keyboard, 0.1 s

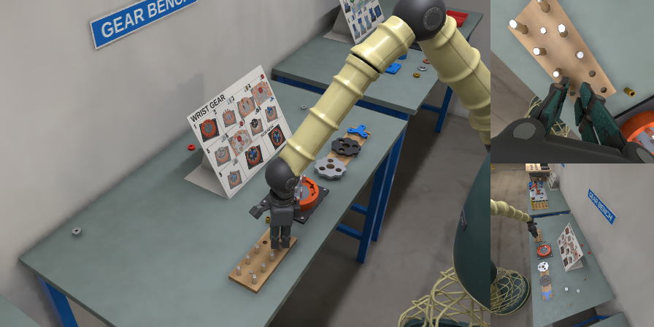R 89 957 871, 1 100 0, -4 0 100, 21. Base. Camera 1019, 0 62 78, 100 1 0

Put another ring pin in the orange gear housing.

> d1 f5
